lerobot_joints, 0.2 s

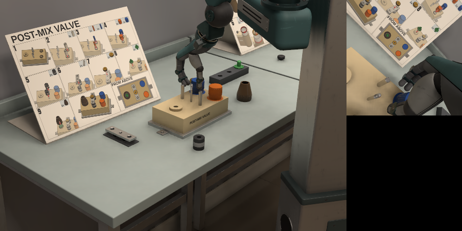R joints -30 63 120 -33 -4, 416 220 93, -10 -10 -99, 83 54 -14, 39, tips 17 17 125, 21 71 126, 4 71 125. Torso joints 928. Base. Camera -1075 645 731, 87 -22 -43, -24 -97 1
{"j1.pos": -29.8, "j2.pos": 63.2, "j3.pos": 120.5, "j4.pos": -32.7, "j5.pos": -3.9, "grip.pos": 41, "thumb_x.pos": 17.0, "thumb_y.pos": 16.8, "thumb_z.pos": 125.2, "index_x.pos": 21.0, "index_y.pos": 70.6, "index_z.pos": 125.5, "middle_x.pos": 4.1, "middle_y.pos": 71.1, "middle_z.pos": 125.2, "t1.pos": 928.1, "forward.pos": 0.0, "left.pos": 0.0, "turn_left.pos": 0.0}

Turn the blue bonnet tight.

{"j1.pos": -29.3, "j2.pos": 63.2, "j3.pos": 121.5, "j4.pos": -33.7, "j5.pos": -3.6, "grip.pos": 36, "thumb_x.pos": 16.3, "thumb_y.pos": 21.8, "thumb_z.pos": 124.6, "index_x.pos": 21.0, "index_y.pos": 70.9, "index_z.pos": 125.6, "middle_x.pos": 4.1, "middle_y.pos": 71.0, "middle_z.pos": 125.3, "t1.pos": 928.1, "forward.pos": 0.0, "left.pos": 0.0, "turn_left.pos": 0.0}
